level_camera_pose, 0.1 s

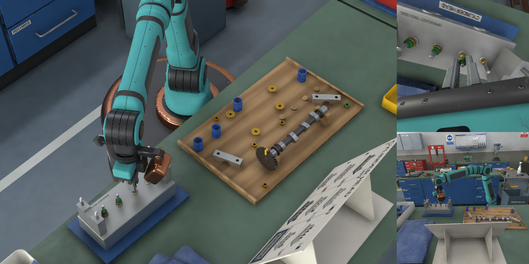R -207 1421 1021, 0 100 0, 26 0 97, 14. Camera 1533, -2 77 64, 100 2 0
R448855505500600500526500597014

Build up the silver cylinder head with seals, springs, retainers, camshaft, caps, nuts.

R448859505500600500526500597000
